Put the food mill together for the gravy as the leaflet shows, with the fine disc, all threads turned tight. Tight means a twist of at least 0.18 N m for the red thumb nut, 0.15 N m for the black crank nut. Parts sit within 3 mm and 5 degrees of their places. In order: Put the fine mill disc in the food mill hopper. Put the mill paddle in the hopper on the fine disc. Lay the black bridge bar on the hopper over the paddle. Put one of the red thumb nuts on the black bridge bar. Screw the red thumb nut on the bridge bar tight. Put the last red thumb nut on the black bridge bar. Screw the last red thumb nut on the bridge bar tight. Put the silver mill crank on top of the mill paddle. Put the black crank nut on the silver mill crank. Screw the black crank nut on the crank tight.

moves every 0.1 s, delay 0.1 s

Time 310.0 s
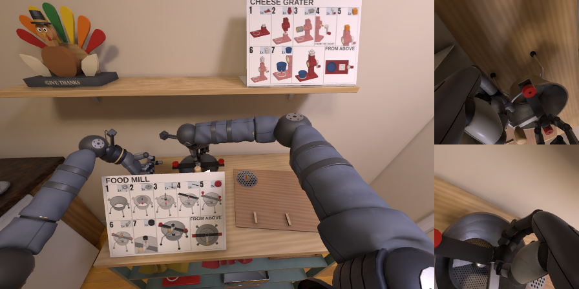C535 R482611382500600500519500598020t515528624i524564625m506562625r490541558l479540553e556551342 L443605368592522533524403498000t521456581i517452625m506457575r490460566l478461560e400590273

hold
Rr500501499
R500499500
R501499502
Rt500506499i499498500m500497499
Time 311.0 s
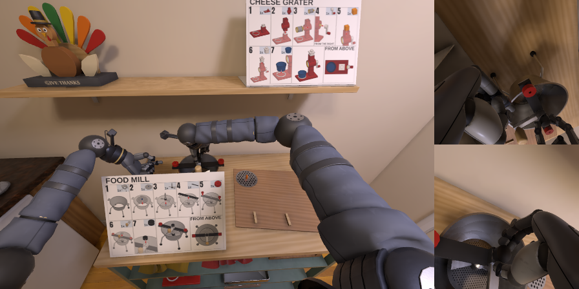C535 R482611383500600500519500598025t515525624i524565625m506564626r490542556l478541551e556551342 L443604368592523533525403498000t521456581i517452625m506457575r490460566l478461560e400590273

Rt500493500r500497503l500499503
Ri500504500m500506500r500499506l501497504
Rt500499500l501499506
Rt500502500i500501500r500500503l500500504
R500495500r500500502l500500502
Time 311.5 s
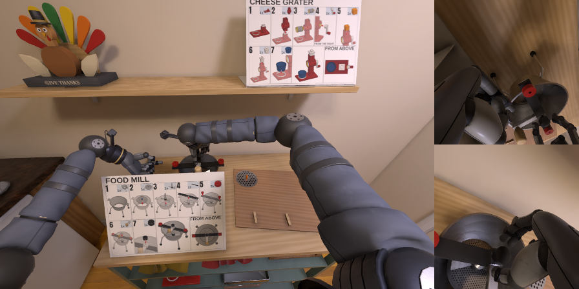C535 R482611383500600500520500598040t515518624i524572625m506573625r490540562l479539555e556551342 L443605368592523533525403498000t521456581i517452625m506457575r490460566l478461560e400590273

R500487500r500500502l500500502
R502475497502500501500r500500502
R505464491505500503500r500500502e514481497
R510461483511500506500r500500502l501500501e523481496
R516468473517500509500e533486494
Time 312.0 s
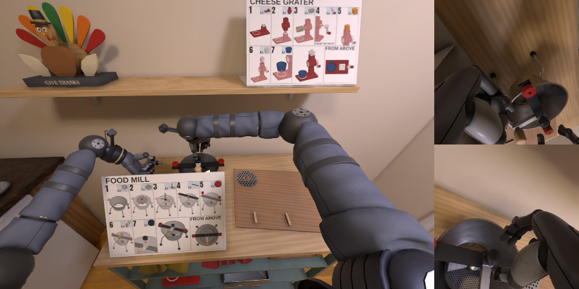C535 R483604382499600502519498598038t515520624i524573625m506573625r490540564l478539559e559546341 L443605368592522533524403498000t521456581i517452625m506457575r490460566l478461560e400590273

R518478470519500511500
R517487473517500510500
R512494480512500508500
R507498487508500505500
R503499493504500503500
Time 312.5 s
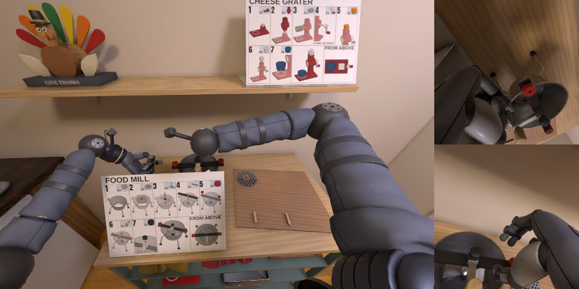C535 R490590369481593533522472593038t515520624i524573625m506573625r490540566l479539559e573543339 L443604368592523533525403498000t521456581i517452625m506457575r490460566l478461560e400590274

hold
R500500499500500500500
hold
hold
hold
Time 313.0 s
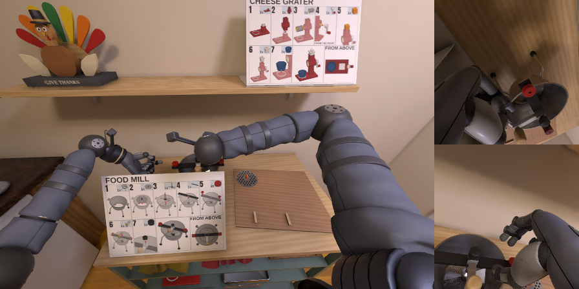C535 R491589368478591536523468592038t515520624i524573625m506573625r490540566l479539559e574543338 L443604368592523533525403498000t521456581i517452625m506457575r490460566l478461560e400590274

hold
hold
hold
hold
hold
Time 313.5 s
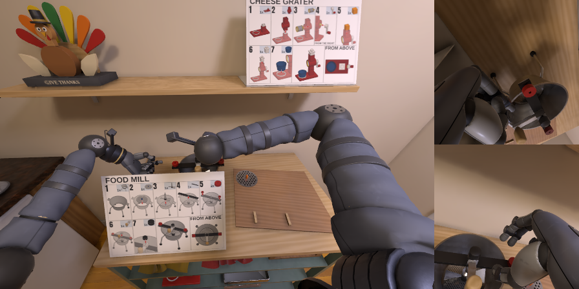C535 R491589368479591536523469592038t515520624i524573625m506573625r490540566l479539559e574543338 L443604368592523533525403498000t521456581i517452625m506457575r490460566l478461560e400590273

done
